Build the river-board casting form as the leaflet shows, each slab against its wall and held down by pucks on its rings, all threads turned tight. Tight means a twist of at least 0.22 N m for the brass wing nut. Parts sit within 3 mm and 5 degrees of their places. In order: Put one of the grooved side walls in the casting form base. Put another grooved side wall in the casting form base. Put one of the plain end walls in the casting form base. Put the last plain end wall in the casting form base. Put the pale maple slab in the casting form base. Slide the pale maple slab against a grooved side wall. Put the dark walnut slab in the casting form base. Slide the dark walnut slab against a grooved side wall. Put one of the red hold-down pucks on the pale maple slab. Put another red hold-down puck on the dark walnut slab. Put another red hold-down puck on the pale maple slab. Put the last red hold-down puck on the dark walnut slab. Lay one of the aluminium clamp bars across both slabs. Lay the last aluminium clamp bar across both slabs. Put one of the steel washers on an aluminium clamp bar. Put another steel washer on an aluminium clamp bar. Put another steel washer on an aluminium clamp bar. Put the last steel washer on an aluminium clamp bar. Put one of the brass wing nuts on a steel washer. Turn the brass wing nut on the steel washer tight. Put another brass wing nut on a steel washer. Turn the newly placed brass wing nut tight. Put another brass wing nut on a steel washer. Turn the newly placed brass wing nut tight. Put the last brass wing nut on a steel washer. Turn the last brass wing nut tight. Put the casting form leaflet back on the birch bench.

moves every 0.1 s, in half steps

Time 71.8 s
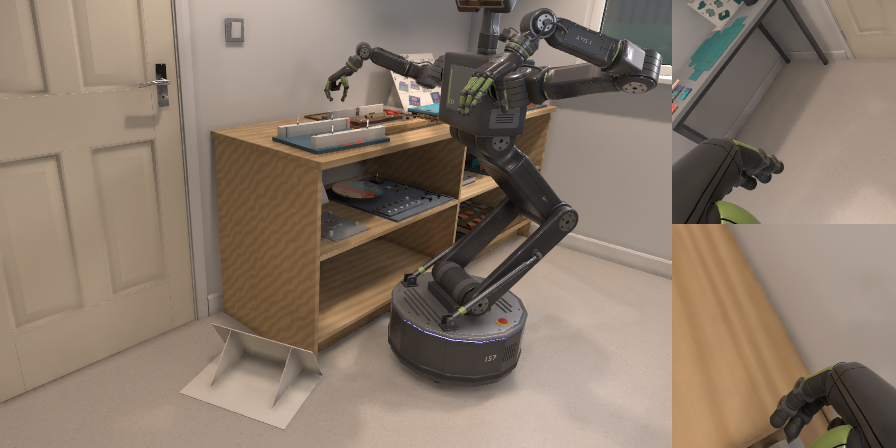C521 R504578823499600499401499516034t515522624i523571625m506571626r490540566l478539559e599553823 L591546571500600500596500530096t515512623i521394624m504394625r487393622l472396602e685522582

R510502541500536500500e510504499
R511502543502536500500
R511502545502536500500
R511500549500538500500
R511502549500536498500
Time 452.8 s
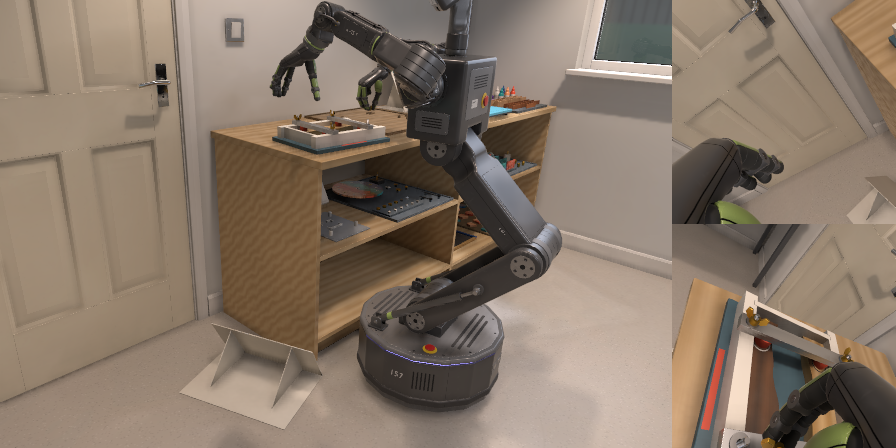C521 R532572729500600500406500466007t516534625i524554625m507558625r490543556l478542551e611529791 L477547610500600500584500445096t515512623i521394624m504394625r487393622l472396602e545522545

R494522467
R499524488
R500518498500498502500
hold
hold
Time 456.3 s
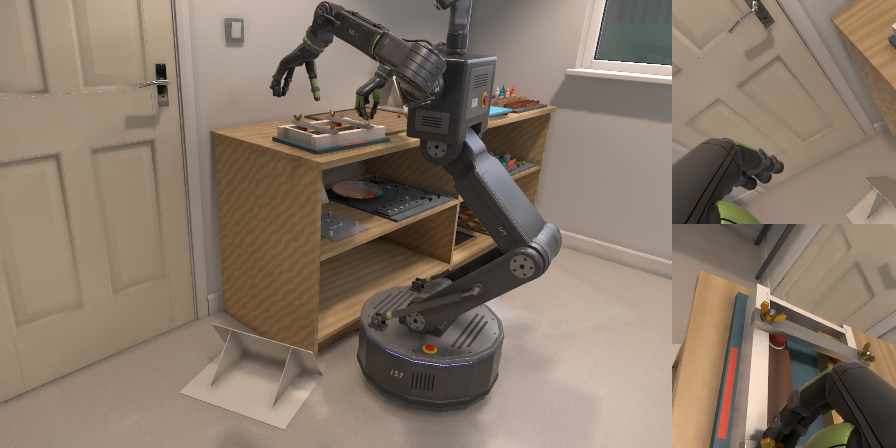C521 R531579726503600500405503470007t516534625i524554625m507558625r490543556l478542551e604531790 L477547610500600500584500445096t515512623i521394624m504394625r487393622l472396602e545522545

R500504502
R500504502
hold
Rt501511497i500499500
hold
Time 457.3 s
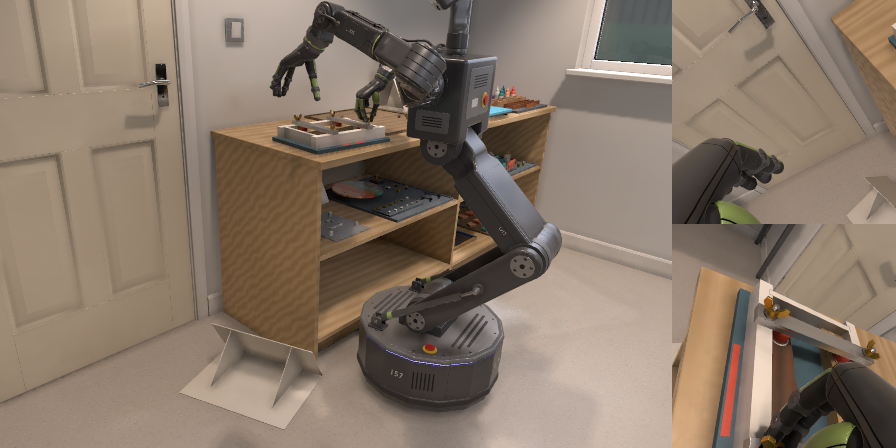C521 R531581726503600500405503470004t518536625i523554625m506557625r490543557l478541552e604532790 L477547610500600500584500445096t515512623i521394624m504394625r487393622l472396602e545522545

R500504502t502533484r500500499l501501499
Rt500531485i498488495m498482490
Rt501535482i498486494m498480489r500501499l500500499
Rt501539479i497485493m498479488
Rt500532485i497488495m498483491
Rt500511496i499496498m500494497r500499500
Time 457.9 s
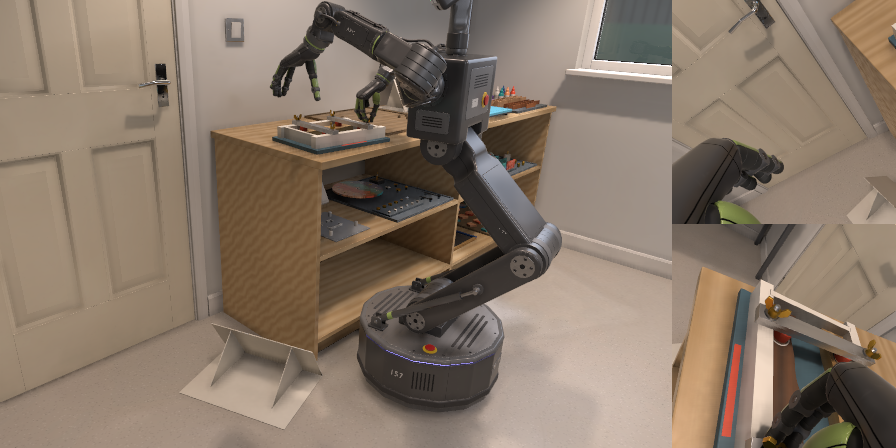C521 R531582726503600500405503470004t517536624i522554625m504556625r490543556l478542551e604532790 L477547610500600500584500445096t515512623i521394624m504394625r487393622l472396602e545522545

Rt501498500i501501500m502501500
Rt501496500i500503500m503504500
Rt500495500i500505500m502505500
Rt498489500i501514500m501513500r500500503l501498502
Rt498491500i500515500m500510501r500499504l501498505
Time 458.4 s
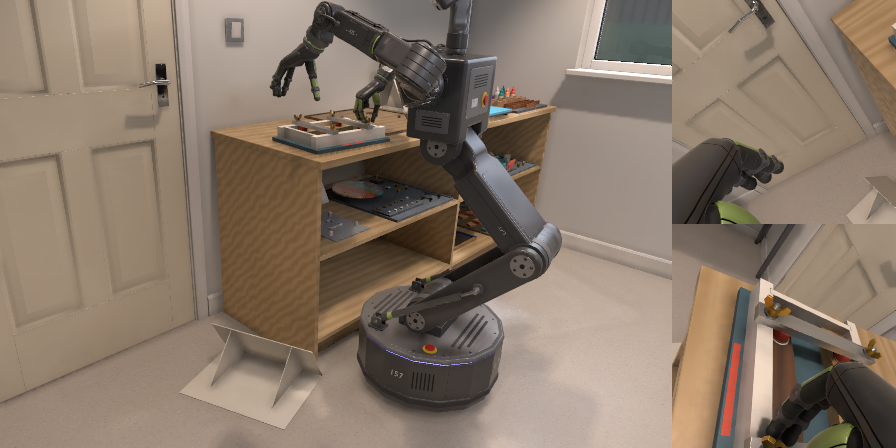C521 R531582726503600500405503470022t517527625i524563625m507566625r490542557l478541552e604532790 L477547610500600500584500445096t515512623i521394624m504394625r487393622l472396602e545522545

Rt498495499i500509500m499506500r500498507l500499504
Rm499500500l500499503
Rt499501500i500499500r500500504l500500503
Rr500500502
Rr500500502l500500503
Rr500500502
hold
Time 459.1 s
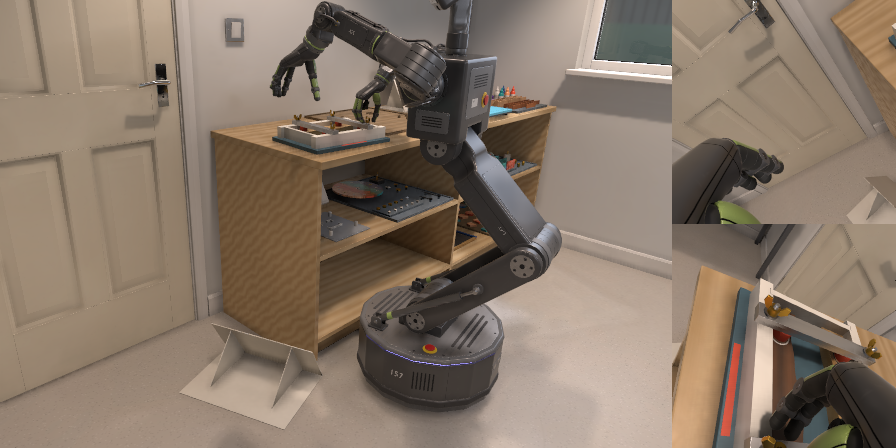C521 R531582726503600500405503470029t516525624i523569625m506568625r490540565l478539559e604532790 L477547610500600500584500445096t515512623i521394624m504394625r487393622l472396602e545522545

Rl501500501
R502496502
R502478500
R502460500500494500500
R502468502500476500500
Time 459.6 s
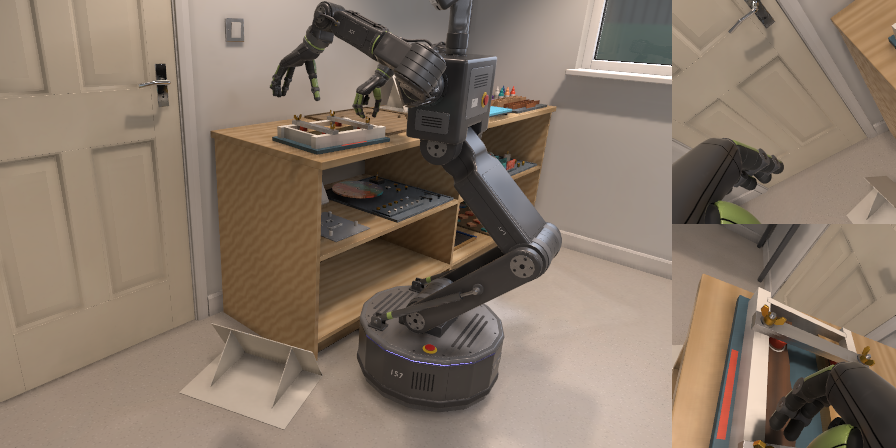C521 R531576726503600500406503466029t516525624i523569625m506568625r490541566l479539559e605530790 L477547610500600500584500445096t515512623i521394624m504394625r487393622l472396602e545522545

R504484502498458502500
R504494502498446502500
R504496502498442502500
R506498503498440502500
R506496503500440502500e484512498
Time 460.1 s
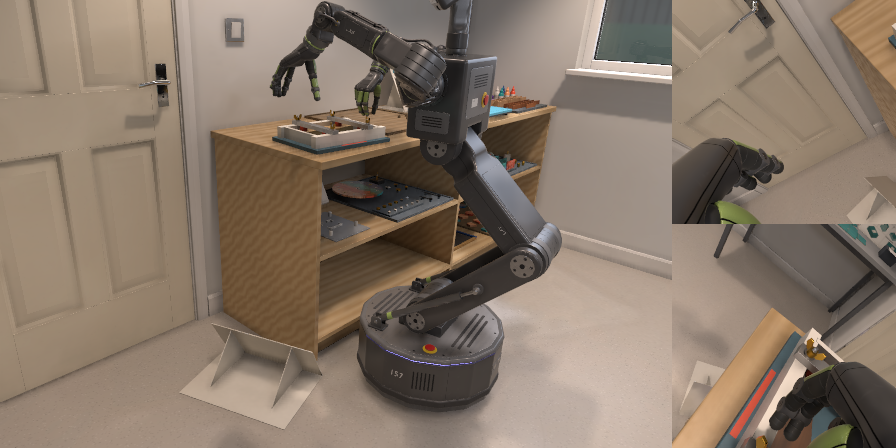C521 R532575726501600500435501424029t516525624i523569625m506568625r490541566l479539559e605534791 L477547610500600500584500445096t515512623i521394624m504394625r487393622l472396602e545522545

R504496502500440502500
R504496502498440502500
R504498502498440502500
R504498502500440502500
R504496502500440500500e457506489
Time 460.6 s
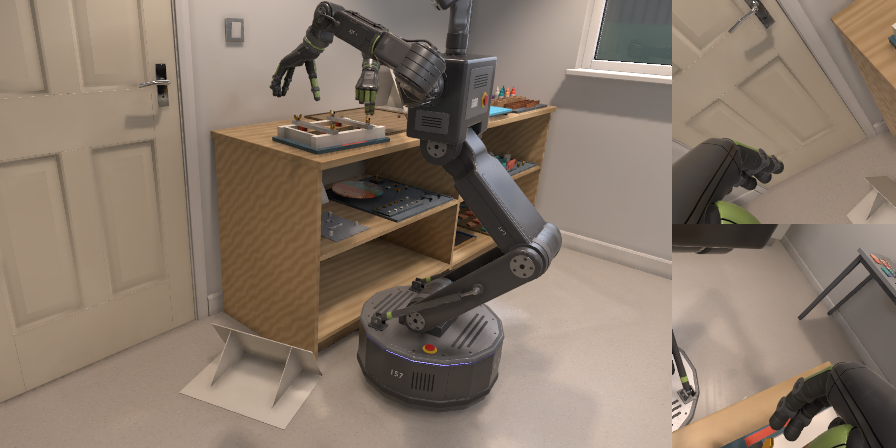C521 R533574726499600500487500401029t516525624i523569625m506568625r490541566l479539559e597538789 L477547610500600500584500445096t515512623i521394624m504394625r487393622l472396602e545522545

R504496500500440500500
R502496500500440500500
R504496502500440500500e450496480
R504498502500440500500
R504496500502440500500
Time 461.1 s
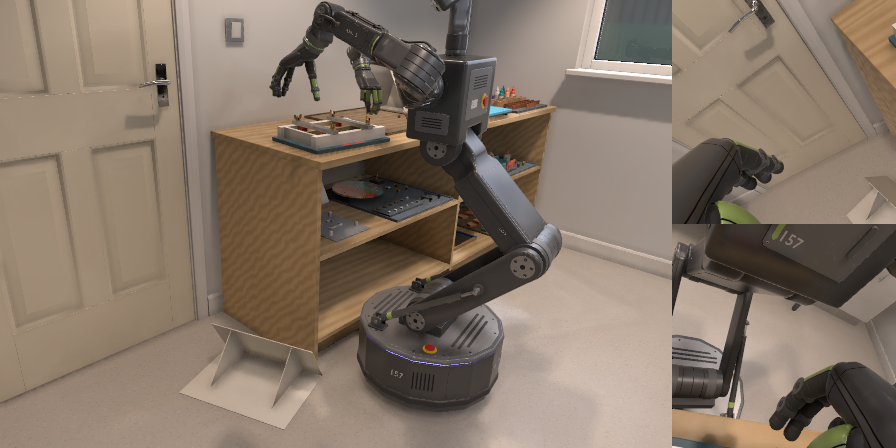C521 R533574726499600500543500410029t516525624i523569625m506568625r490541566l479539559e584538785 L477547610500600500584500445096t515512623i521394624m504394625r487393622l472396602e545523545

R504496500502444500500
R504496500500448500500
R504498500500454500500
R502498500500462500500e472494483
R502498500502474500500
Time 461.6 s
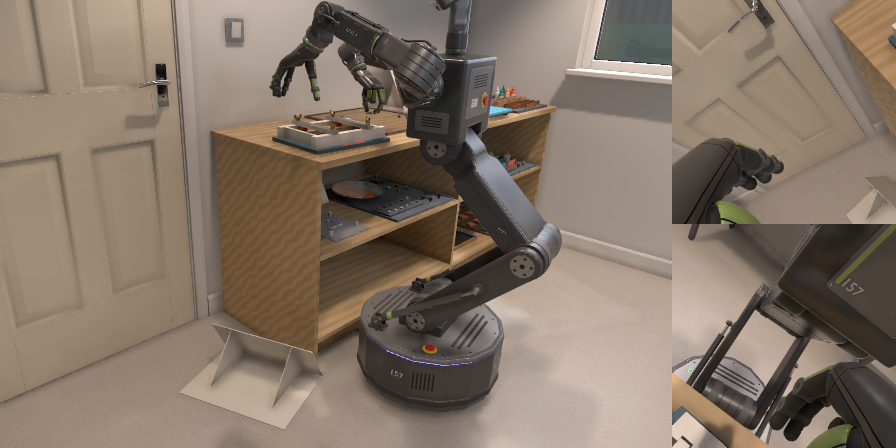C521 R534573726499600499575500434029t516525624i523569625m506568625r490541566l479539559e574538779 L477547610500600500583500445096t515512623i521394624m504394625r487393622l472396602e545522545

R502498502502484500500e491482493
hold
R502496500500498500500
R502498500
hold
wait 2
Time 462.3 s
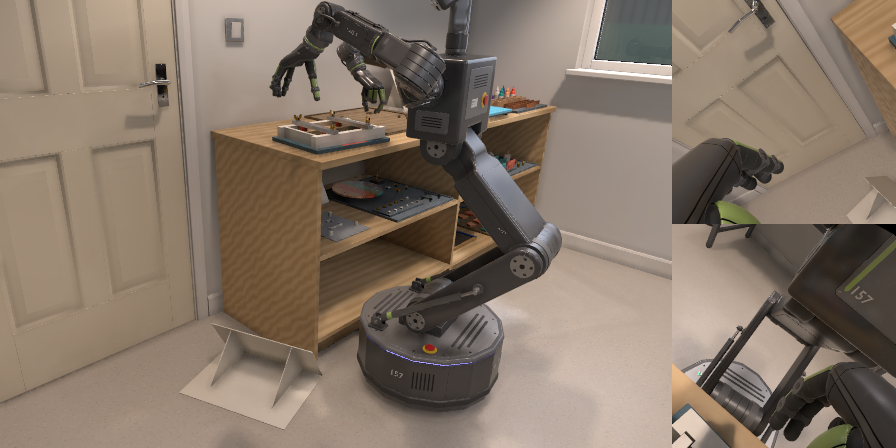C521 R534573726499600500580501440029t516525624i523569625m506568625r490541566l479539559e572536778 L477547610500600500584500445096t515512623i521394624m504394625r487393622l472396602e545522545

hold
R504500500
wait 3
Rt504502500i501504501m500501501
Rt527514498i502521501m500514504r500499507l500500501
Rt546534485i503545493m500540503r498507532l499500516
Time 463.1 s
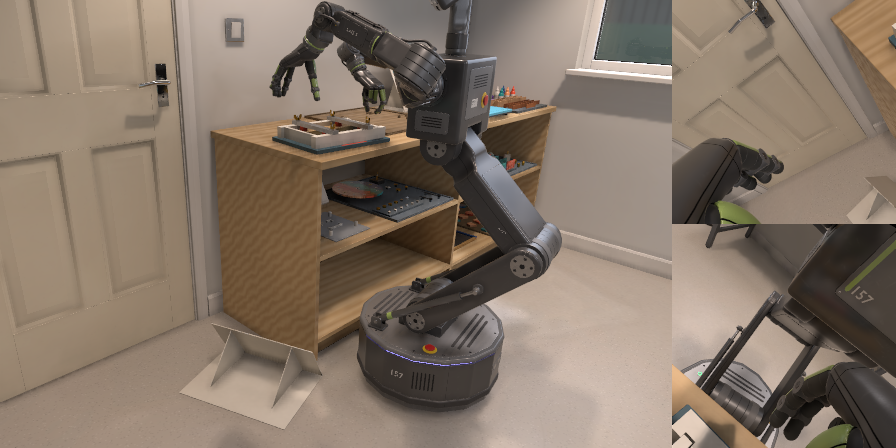C521 R534573726499600500580501440030t523528625i524575626m506571627r490540567l479539560e572536778 L477547610500600500584500445096t515512623i521394624m504394625r487393622l472396602e545522545

Rt547552469i502564475m499569487r494547553l492520540
Rt523560457i501551474m498566476r491592534l483562538
Rt497549462i500526483m498541478r494592504l481578513
Rt485530477i500509491m499515489l486560491
Rt491511492i499500501m499501499l496520490
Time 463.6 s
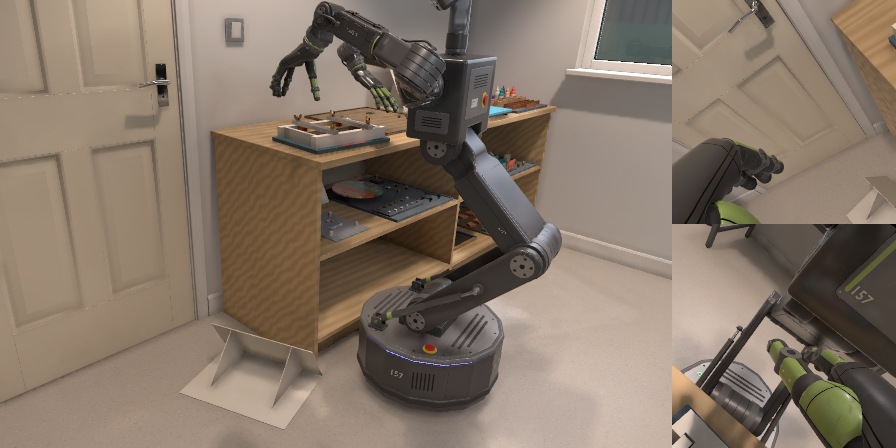C521 R534573726499600500580501440029t562600577i526639602m505648607r482635607l460612595e572536778 L477547610500600500584500445096t515512623i521394624m504394625r487393622l472396602e545522545

Rt497495504i493479517m499481512r501496502l499504496
Rt495479512i490445528m499428515r503451516l502481510
Rt484465513i492420522m501402481r506411495l511443505
Rt471456503i497431508m502422458r506415462l517427479
Rt471462494i500460498m502464453r505451447l514445462
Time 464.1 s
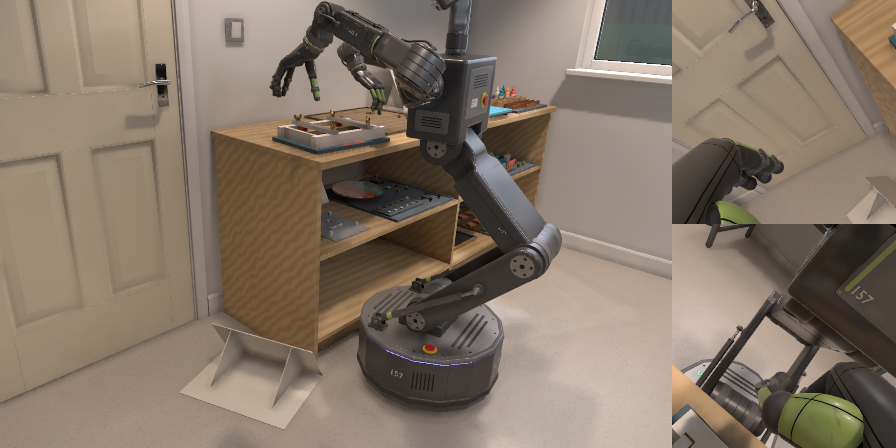C521 R534573726499600500580501440000t543571588i516566628m505551598r488553603l469559599e572536778 L477547610500600500584500445096t515512623i521394624m504394625r487393622l472396602e545522545

Rt481475493i501487498r502487464l509479462
Rt491488496i500498499
Ri500497499l501500493
R500506502t498498499i500496499r500500499
R500518502
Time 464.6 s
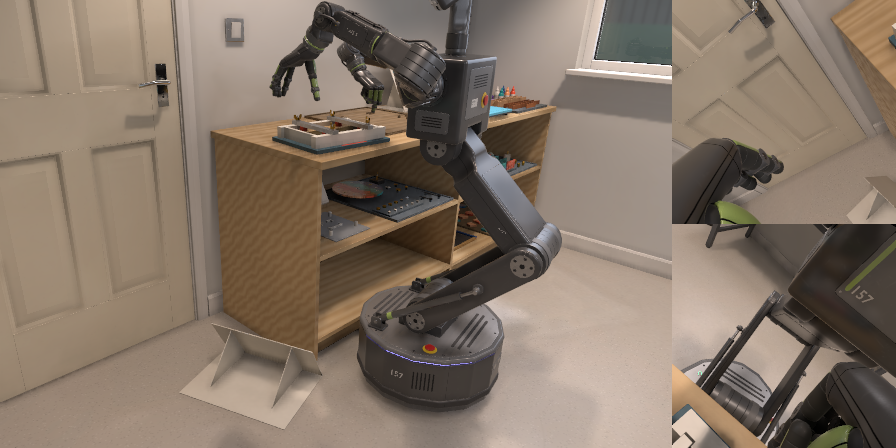C521 R534574726499600500580501440000t524545581i517549625m506544575r490540567l478539560e572537778 L477547610500600500584500445096t515512623i521394624m504394625r487393622l472396602e545522545

R500528502
R502530502t499499500
R502526502t498500500
R502520500
R497512494
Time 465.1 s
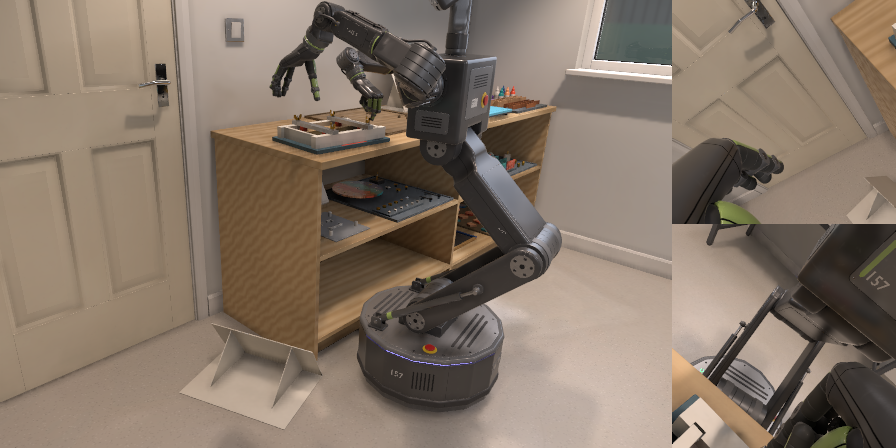C521 R534581726499600500580501440000t521544581i517548625m506544575r490540566l478539560e572541778 L477547610500600500584500445096t515512623i521394624m504394625r487393622l472396602e545522545

R488504483
R478500480e476494483
R471498489
R468498501498500500500i500498499
R468498515e487492489
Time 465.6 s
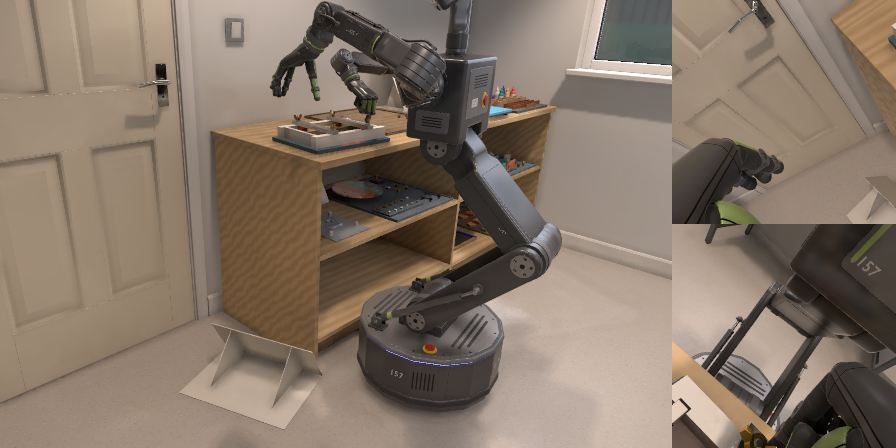C521 R528582723500600500580500440000t521545580i517551626m506544575r490540566l478539560e567541774 L477547610500600500583500445096t515512623i521394624m504394625r487393622l472396602e545522545

R477500528e494478495
R492500537i500498500e506478505
R508498537i500498499e519490514
R523498533e526494519
R532500522i501494498e526500519
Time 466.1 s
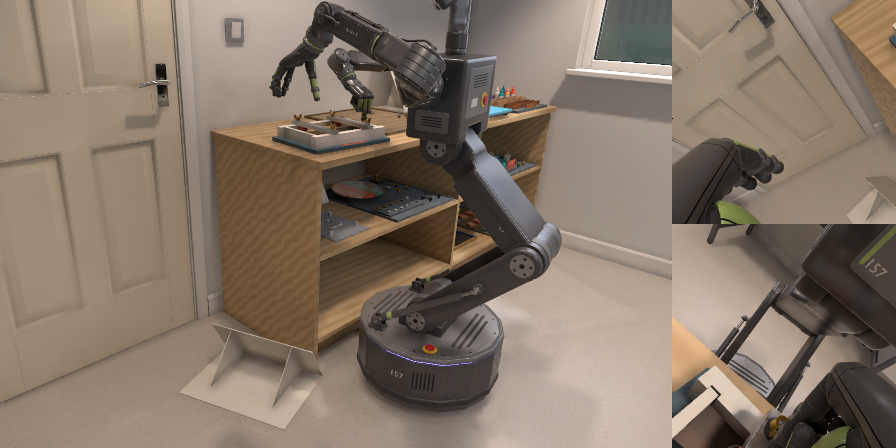C521 R527582730499600500580500440000t521544580i517547624m506544575r490540566l478539560e570537776 L477547610500600500584500445096t515512623i521394624m504394625r487393622l472396602e545522545

R538500506i500498500
R535500490i500499500
R529500477
R518500468
R502500464i499503501
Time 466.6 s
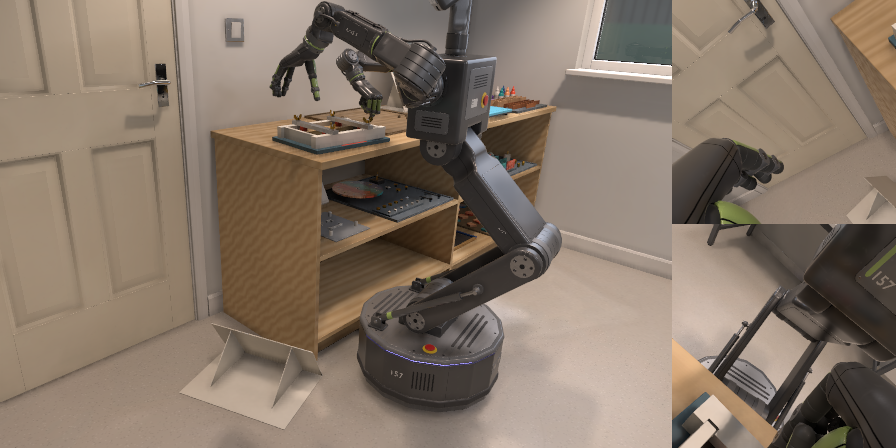C521 R534582727499600500580501440000t521544580i518542622m506544575r490540566l478539560e574538779 L477547610500600500583500445096t515512623i521394624m504394625r487393622l472396602e545522545

R487500468i499504502
R473500475i499505502
R463500488i499504501
R462500502i500503501e480492484
R468500519
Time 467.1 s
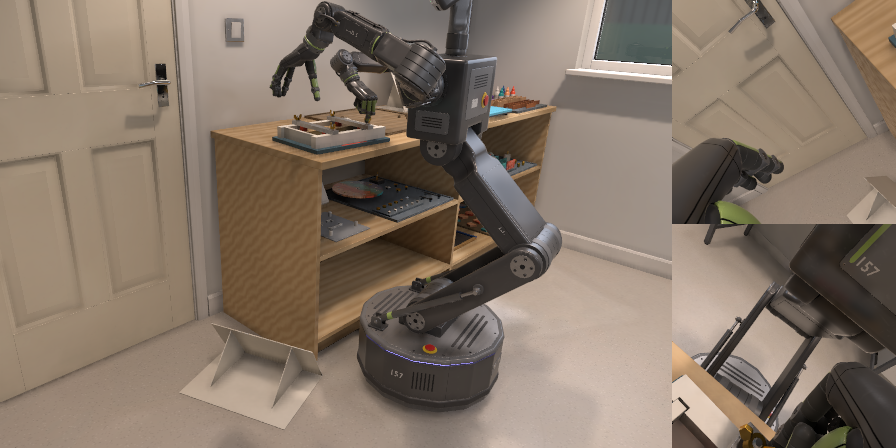C521 R529582722500600500580500440000t521544580i517549625m506544575r490540566l478539560e567538774 L477547610500600500584500445096t515512623i521394624m504394625r487393622l472396602e545522545

R478498532
R494500538
R510500537i500497499
R523500531
R532500522i500496499
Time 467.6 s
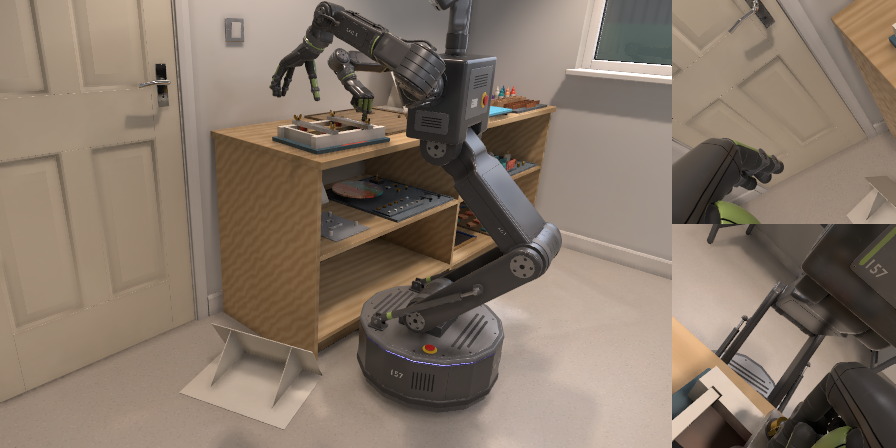C521 R527582730499600500580500440000t521545580i517548625m506544575r490540566l478539560e570538777 L477547610500600500584500445096t515512623i521394624m504394625r487393622l472396602e545522545

R536500506
R535500490
R529500475e508498505
R516500466e492496495
R500500466i499504501e483494488
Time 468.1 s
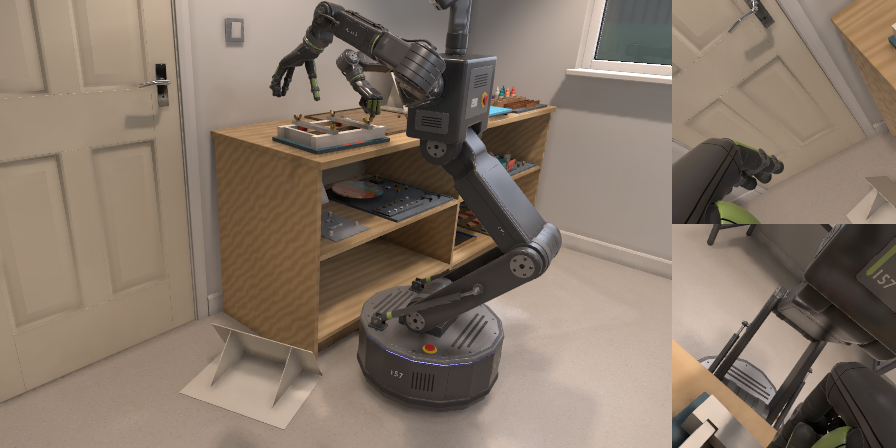C521 R534582727499600500580501440000t521544580i518544623m506544575r490540566l478539560e573538779 L477547611500600500583500445096t515512623i521394624m504394625r487393622l472396602e545522545

R485500468i499505502e476498483 Le500502500
R472498477i499503501
R463498490
R465500506i500501500
R472498521
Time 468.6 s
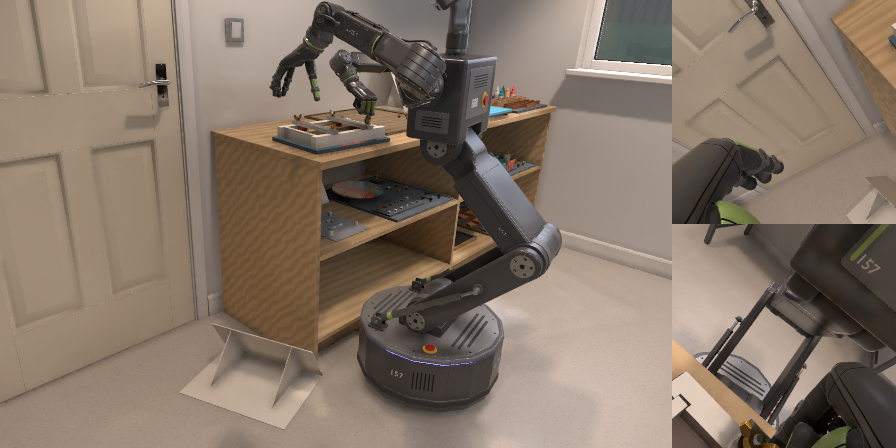C521 R527583723500600500580500440000t521545580i517552626m506544575r490540566l478539560e567538774 L477547610500600500584500445096t515512623i521394624m504394625r487393622l472396602e545522545

R482500532i499500500
R496500538i500497499
R510500537
R525500531
R534500520i501494498
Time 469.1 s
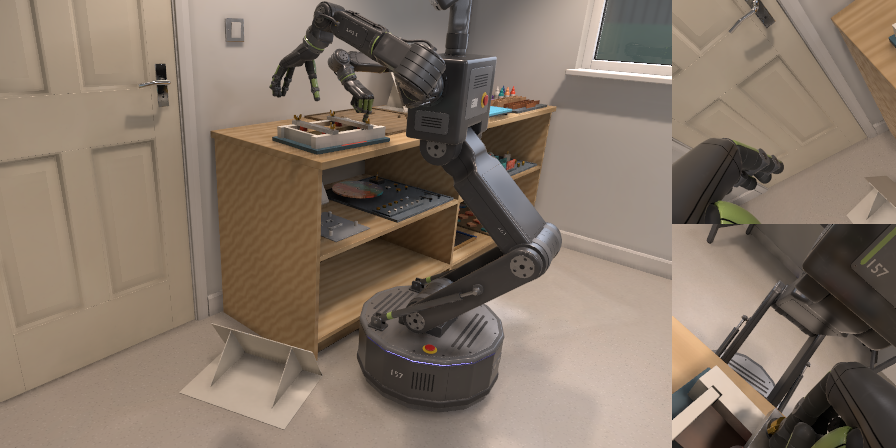C521 R527582730499600500580500440000t521545580i516552626m506544575r490540566l478539560e570538777 L477547610500600500584500445096t515512623i521394624m504394625r487393622l472396602e545522545

R540500506i501495499e524496517
R536502488i500497499e519496512
R527500475i500498499e504498502
R514500465e492500495
R498500464500500500500e481500488
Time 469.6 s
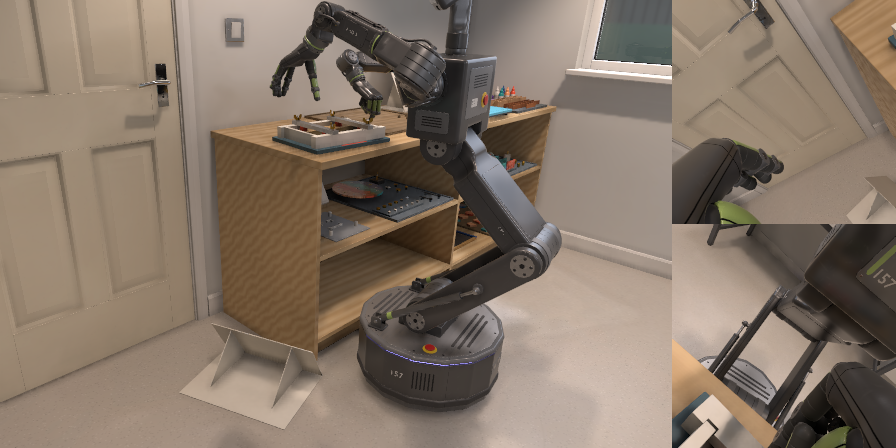C521 R534583727499600500580501440000t521545580i518541621m506544575r490540566l478539560e573538779 L477547611500600500583500445096t515512623i521394624m504394625r487393622l472396602e545522545

R483500468e476500483
R467500474e470502479
R459506489e472502479
R459506506
R469502523i500499500
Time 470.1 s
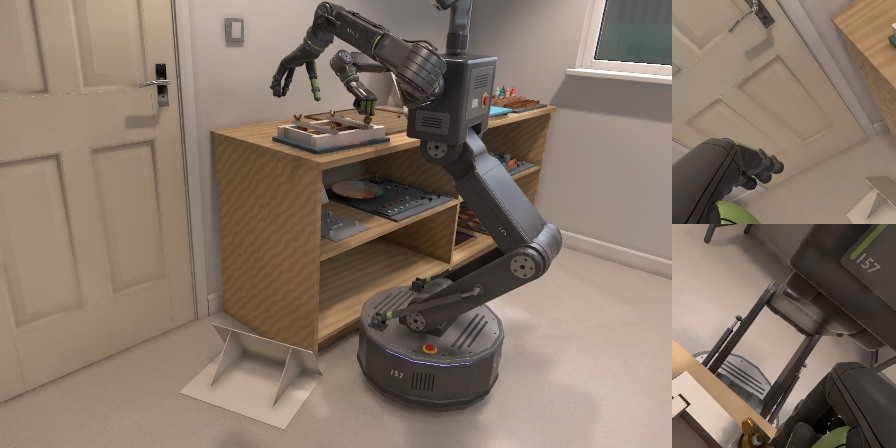C521 R527583723500600500580500440000t521545580i517547624m506544575r490540566l478539560e567538774 L477547610500600500584500445096t515512623i521394624m504394625r487393622l472396602e545522545

R484500536i500497499
R502500540i501495498
R514498536i501494498
R525498525i501495498
R535500514i501496498
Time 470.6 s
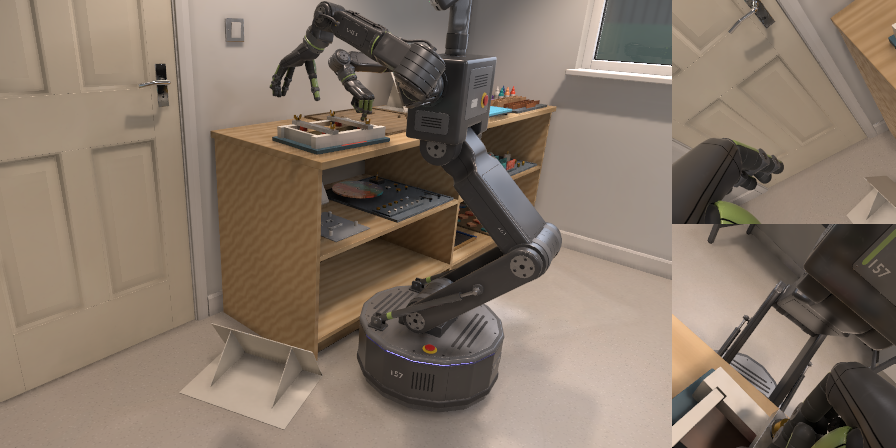C521 R527583731499600500580501440000t521544580i518542622m506544575r490540566l478539560e570538777 L477547610500600500584500445096t515512623i521394624m504394625r487393622l472396602e545522545

R536500498i500499499
R532500483i500501501e515496510
R521498474i499504502e504496502
R510498467i499504502e489498493
R496500467i499503501e479496486
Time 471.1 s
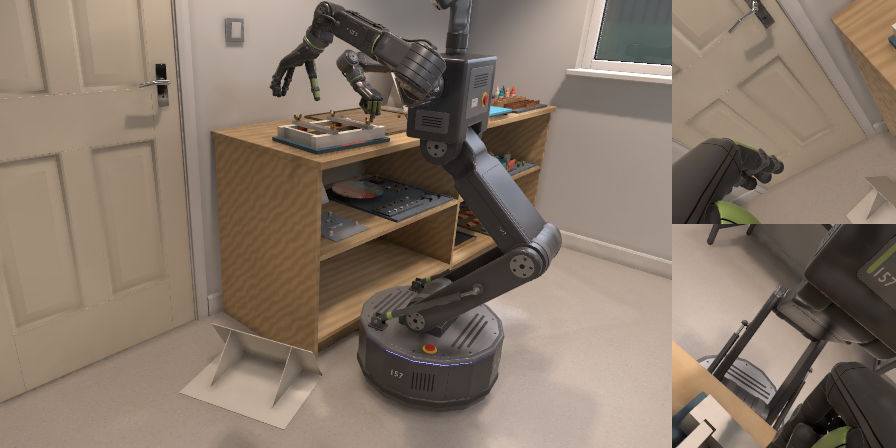C521 R534583726499600500580501440000t521544580i518545623m506544575r490540566l478539560e573538779 L477547610500600500584500445096t515512623i521394624m504394625r487393622l472396602e545522545

R481500474
R469498485i500502501
R464498496
R472500503
R485500504
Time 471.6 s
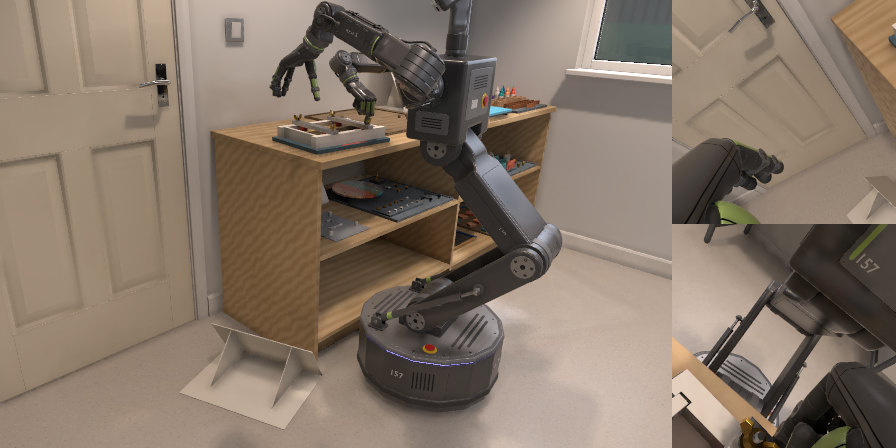C521 R527583722500600500580500440000t521545580i517551626m506544575r490540566l478539560e567538774 L477547610500600500584500445096t515512623i521394624m504394625r487393622l472396602e545523545

R500498502i500497499
R512494499
R514484498i500497499
R508472499i500497499
R504464500i500499500
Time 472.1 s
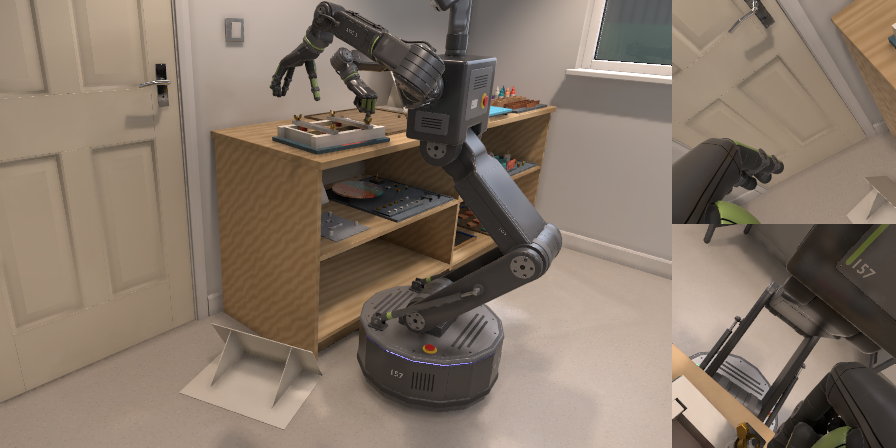C521 R529580722499600500580501440000t521545580i517548625m506544575r490540566l478539560e568536775 L477547610500600500584500445096t515512623i521394624m504394625r487393622l472396602e545522545

R502462500
R502472500
hold
R502496502
hold
hold
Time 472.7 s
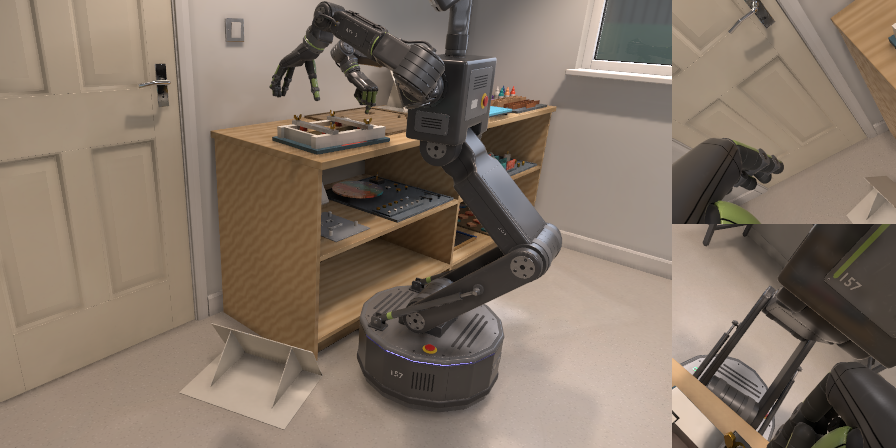C521 R529574722499600500580500440000t521545580i517547624m506544575r490540566l478539560e567534774 L477547610500600500584500445096t515512623i521394624m504394625r487393622l472396602e545523545

Rt500500502i500504501
Rt500499515i498518504m500501511r500499505l500500501
Rt497483536i499537504m499509531r499501525l501498514
Rt495455541i503551500m498538546r498527550l499510538
Rt495446527i503538498m498559538r497554549l495543546
Rt497460509i502527495m499553519r498563529l493565528
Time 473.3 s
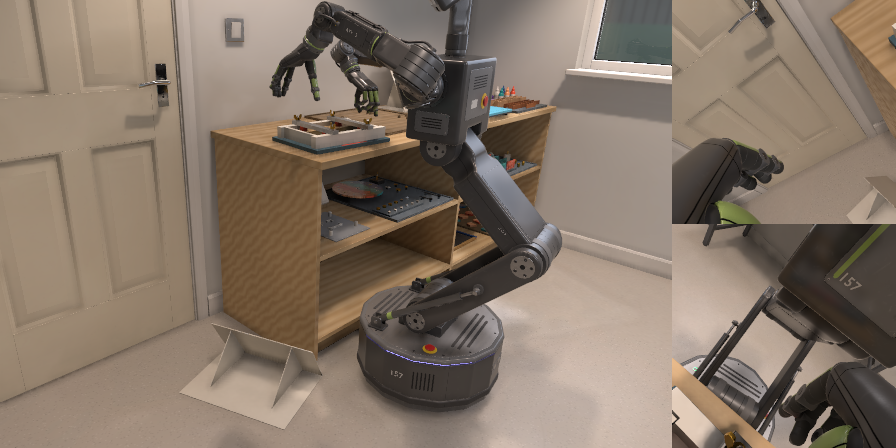C521 R529574722499600500580500440061t516508624i519593628m504576622r488562615l476548598e568534774 L477547610500600500584500445096t515512623i521394624m504394625r487393622l472396602e545523545

Rt499480499i503513497m500527503r500537508l496551507
Ri502507498m500510500r500517499l498528493
Rt500497499m500504500r500508499l500510495
hold
Ri500501500r500504499l501501500
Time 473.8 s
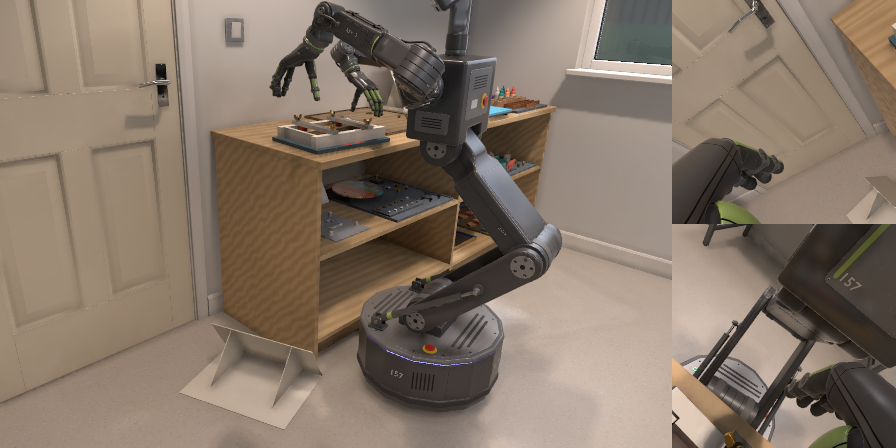C521 R529574722499600500580500440096t515488623i521606624m504606625r487606622l472604602e568534774 L477547610500600500584500445096t515512623i521394624m504394625r487393622l472396602e545523545

Rt517510503i501507497m500503500r500502499
Rt546536498i503520490m500516497r499508497l499501500
Rt559566481i504530481m500529491r498516493l495507495
Rt541587461i505532475m501538481r497526487l491514489
Rt501583454i503520482m501530481r496530479l490515487
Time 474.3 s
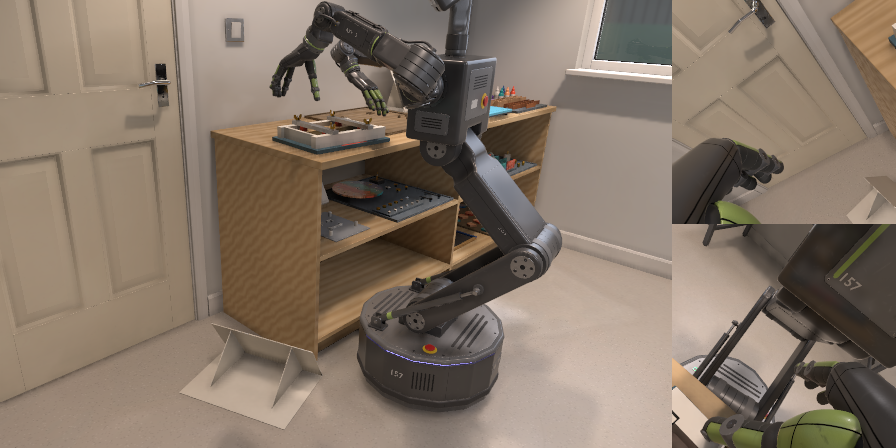C521 R529574722499600500580500440071t577547608i524631609m504635617r486623615l468608600e568534774 L477547610500600500584500445096t515512623i521394624m504394625r487393622l472396602e545523545

Rt482554468i502511488m501515488l492514486
Rt482524486i501503496m500505495r498508493l496506494
Rt490505499i497493506m499493506r500498502l498503496
Rt494489508i491464523m499457520r501475517l500494504
Rt488474512i492431524m500410505r504426514l505460515
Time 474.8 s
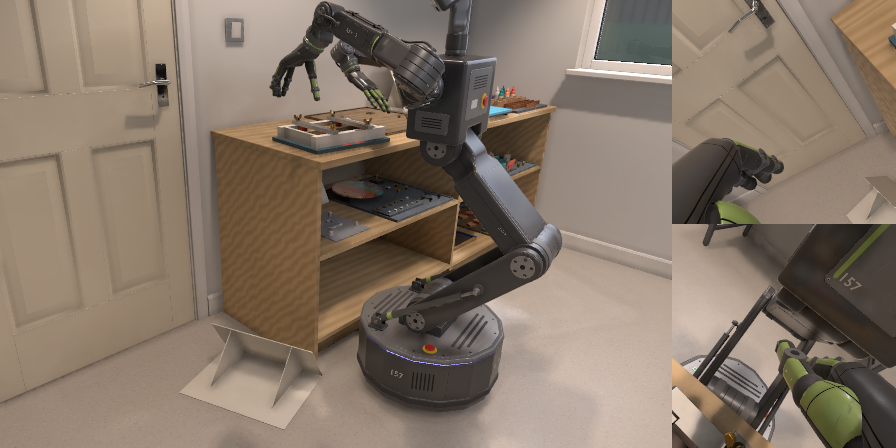C521 R529574722499600500580500440020t558598580i522628612m504639614r483636606l461617592e568534774 L477547610500600500584500445096t515512623i521394624m504394625r487393622l472396602e545523545

Rt479461508i496423513m502405468r507404478l513428496
Rt468454495i499448502m503438451r506426451l515431468
Rt476469492i499476497m502479462r504469452l506459457
Rt485482494l503490471
Rt494496497r500500493l503500488
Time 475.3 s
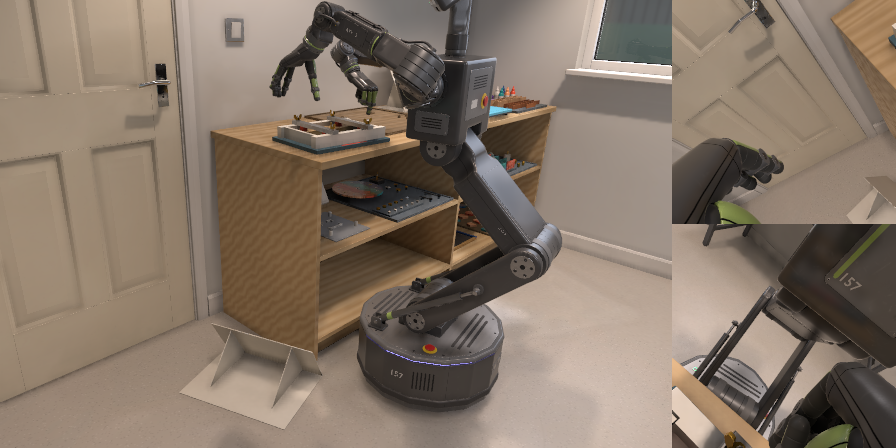C521 R529574722499600500580500440000t525549582i517554626m506544576r490540570l476538567e567534774 L477547610500600500584500445096t515512623i521394624m504394625r487393622l472396602e545523545

R502500504t498497499i500498499m500500499
R502504518t498497499i501495499l502500497
R502510534l501500499e515500512
R503514543t499499500i501496499
R504516541i500499500
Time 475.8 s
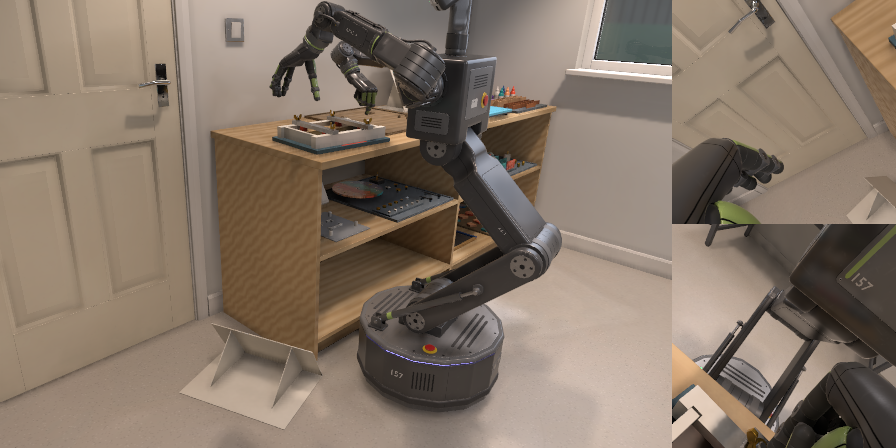C521 R529576728499600500580501440000t521544580i517548625m506543574r490540566l478539560e570534777 L477547610500600500583500445096t515512623i521394624m504394625r487393622l472396602e545522545

R503522526
R501526510
R500524502
R504516500
R516508498
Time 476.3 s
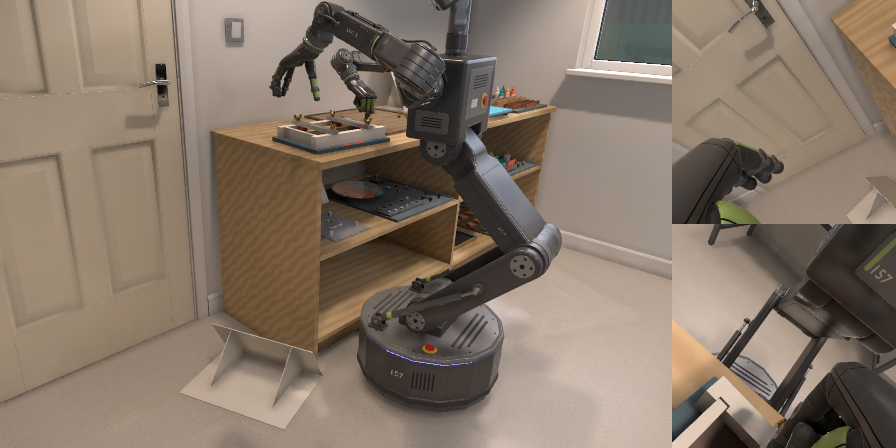C521 R529583731499600500580500440000t521544580i517548625m506543574r490540566l478539560e572538778 L477547610500600500584500445096t515512623i521394624m504394625r487393622l472396602e545522545

R527502493
R526498485
R519498476e500496500
R509500471e492496495
R499500468e483494488
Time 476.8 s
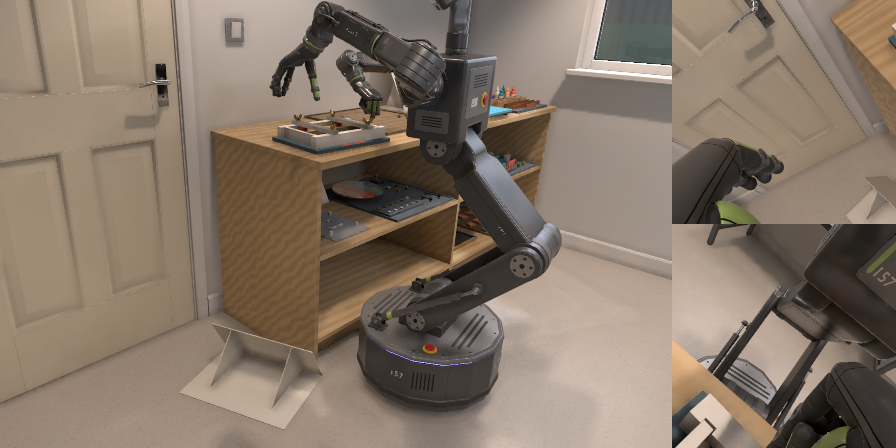C521 R534583727499600500580501440000t521544580i518545624m506543574r490540566l478539560e573538779 L477547611500600500583500445096t515512623i521394624m504394625r487393622l472396602e545522545

R485500472i499504501
R474498479i499504501
R467496490
R466498502i499503501
R477500508
